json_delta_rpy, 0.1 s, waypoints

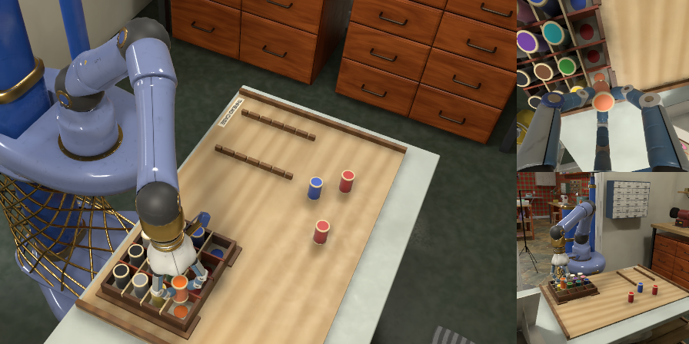R 496 -292 129, 9 4 -100, 73 -69 4, 27, tips 0 -22 145, 19 11 145, -19 10 145. Base. Camera 849 -806 1172, -25 61 -75, 90 43 6

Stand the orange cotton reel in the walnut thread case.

{"arm": {"position": {"x": -0.2, "y": 0.1, "z": 0.3}, "grip": 0.09, "thumb": {"thumb_x": 0.0, "thumb_y": 19.6, "thumb_z": -9.4}, "index": {"index_x": -22.3, "index_y": -14.7, "index_z": -13.1}, "middle": {"middle_x": 24.3, "middle_y": -13.2, "middle_z": -14.3}}, "base": {"forward": 0.0, "left": -0.5, "turn_left": 0.0}}
